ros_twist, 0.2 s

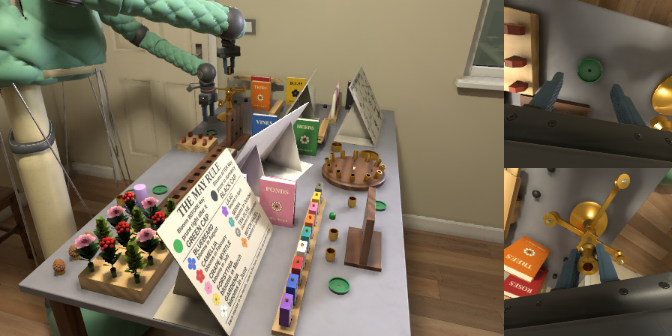R 771 299 256, 0 0 -100, -100 -8 0, 25. L 605 147 91, 0 -1 -100, 65 76 0, 71. Base. Camera 81 -1552 750, 36 81 -47, 92 -40 0

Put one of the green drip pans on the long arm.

right_twist: {linear: {x: 0.000, y: 0.000, z: 0.000}, angular: {x: 0.00, y: 0.00, z: 0.00}}
right_gripper: {position: 0.016}
left_twist: {linear: {x: 0.022, y: 0.000, z: -0.080}, angular: {x: 0.00, y: 0.00, z: 0.00}}
left_gripper: {position: 0.071}
cmd_vel: {linear: {x: 0.000, y: 0.000}, angular: {z: 0.00}}
